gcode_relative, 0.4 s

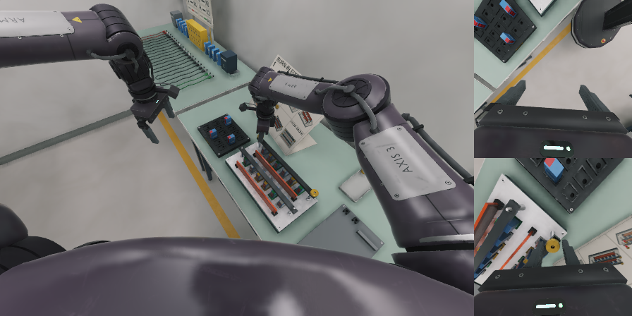R 626 -67 115, 0 -1 -100, 100 -9 0, 37. L 508 284 272, 0 -1 -100, -99 16 0, 110. Base. Camera 128 7 696, 54 4 -84, 7 -100 0

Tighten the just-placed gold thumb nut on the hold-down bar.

T1 G91 G1 X-0.1 Y-0.3 Z0.0 A0.3 B-0.3 C37.4 S36.8
